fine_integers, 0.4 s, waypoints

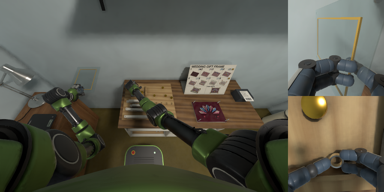R 668 105 822, 0 -1 -100, -100 1 0, 14, tips 0 -17 129, 12 14 131, -12 15 131. L 578 485 1061, 93 1 -38, -38 0 -93, 0, tips 0 24 145, 12 19 116, -12 19 116. Base. Head 0 57. Camera 120 2 1654, 53 0 -85, 0 -100 0
66782,10503,82199,22136,-22248,71,1446,0,-1689,12890,1151,1405,13105,-1151,1529,13053,57788,48549,106055,-14866,14844,-9947,0,0,2383,14513,1151,1864,11567,-1151,1863,11569,0,0,0,-16,10011

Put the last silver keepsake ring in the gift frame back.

64800,5245,86782,22185,-22230,52,16,0,-1465,12759,1151,1146,12947,-1152,1200,12925,57746,48537,106115,-14806,14903,-10007,58,0,-27,13541,1151,2401,11440,-1152,2400,11441,7,75,-10,-8,10008
